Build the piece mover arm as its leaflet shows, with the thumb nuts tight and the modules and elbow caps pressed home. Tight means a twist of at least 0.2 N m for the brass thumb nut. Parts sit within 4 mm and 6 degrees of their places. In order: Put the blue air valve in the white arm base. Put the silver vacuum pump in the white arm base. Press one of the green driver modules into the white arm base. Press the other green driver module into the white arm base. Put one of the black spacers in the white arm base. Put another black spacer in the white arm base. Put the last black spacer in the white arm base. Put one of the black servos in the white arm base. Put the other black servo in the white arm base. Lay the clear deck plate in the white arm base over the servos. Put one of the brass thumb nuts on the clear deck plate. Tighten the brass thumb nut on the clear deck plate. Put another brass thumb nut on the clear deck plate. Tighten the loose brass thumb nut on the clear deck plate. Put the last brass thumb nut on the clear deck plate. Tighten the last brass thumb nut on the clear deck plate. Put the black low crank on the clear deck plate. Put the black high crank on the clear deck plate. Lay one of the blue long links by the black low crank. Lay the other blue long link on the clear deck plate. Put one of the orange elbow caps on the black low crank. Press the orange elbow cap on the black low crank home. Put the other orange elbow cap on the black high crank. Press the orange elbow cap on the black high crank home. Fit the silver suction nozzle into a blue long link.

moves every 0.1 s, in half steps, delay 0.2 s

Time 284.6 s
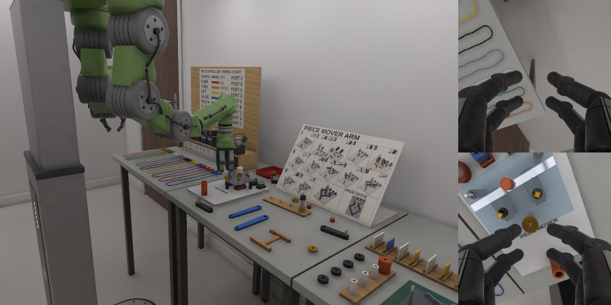C514 R498595548500600500529500404030t518477647i518523647m482523647r482477647e459540482 L361570629500600500402500479030t518523647i518477647m482477646r482523647e377535558

R498518496502480501500
hold
hold
hold
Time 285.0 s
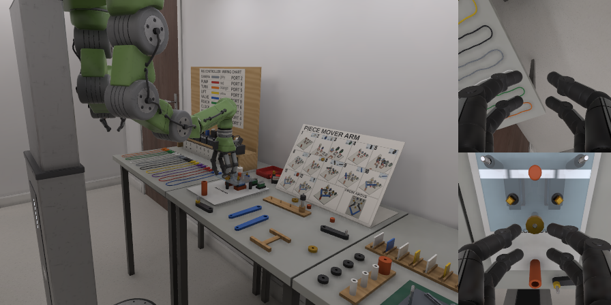C514 R497599548500600500563500422030t518477647i518523647m482523647r482477647e458540481 L361570629500600500402500479030t518523647i518477647m482477646r482523647e377535558

R500506497
R500514497
R500518497500498500500
R501516498
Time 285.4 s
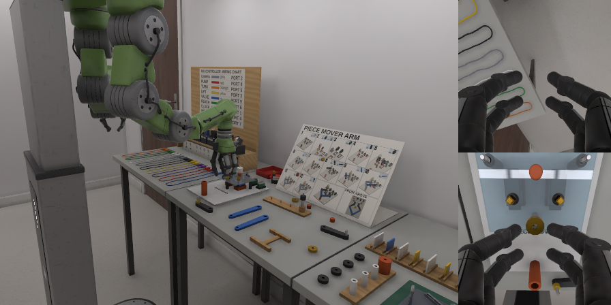C514 R497600548500600500563500423030t518477647i518523647m482523647r482477647e458540481 L361570629500600500402500479030t518523647i518477647m482477646r482523647e377535558

R500510497
hold
hold
hold
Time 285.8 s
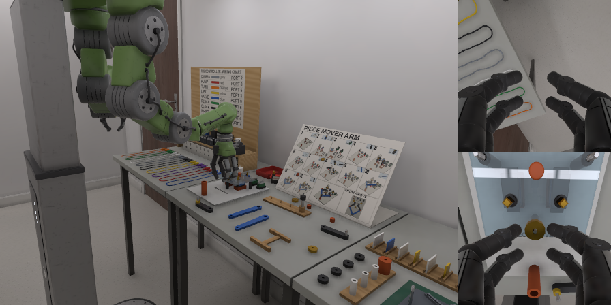C514 R497603548500600500564500423030t518477647i518523647m482523647r482477647e458541481 L361570629500600500402500479030t518523647i518477647m482477646r482523647e377535558

R500500497t500506500i500495500m500494500r500506500
hold
Rt500506500i500495500m500494500r500506500
Rt500501500i500499500m500494500r500506500
Rm500494500r500506500
